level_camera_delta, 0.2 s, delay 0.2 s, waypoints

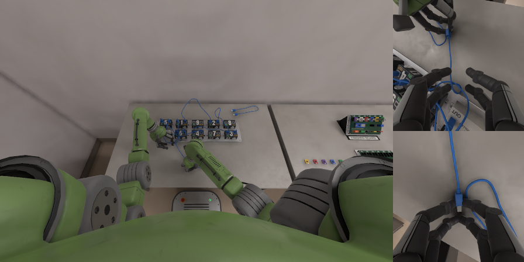R -42 823 211, -13 99 -8, 85 15 51, 6, tips 18 -9 145, 18 13 145, -18 4 147, -18 -5 146. L -175 757 337, 42 88 -21, -85 30 -43, 26, tips 19 21 146, 18 -21 147, -18 -22 146, -18 21 146. Base. Head 0 60. Camera 839, 0 87 49, 100 0 0

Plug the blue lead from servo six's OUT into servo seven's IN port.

R499500500500500500494t500529482i500460472m500458465r500542467 L499500500500500500499t500500500i500501500m500500500r500500500 B500499500 E499500
